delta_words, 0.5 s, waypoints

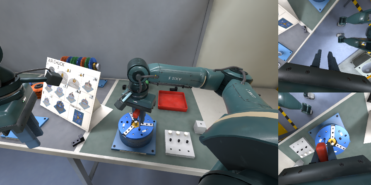R 0 367 354, 2 100 4, -90 0 44, 17. L -248 259 188, 0 100 0, 37 0 -93, 22. Base. Head -37 34. Camera 518, 0 57 82, 100 0 0

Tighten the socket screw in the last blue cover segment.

R left 2 down 1 away 2 cw 65 tipleft 1 close 17 L right 0 B500500500
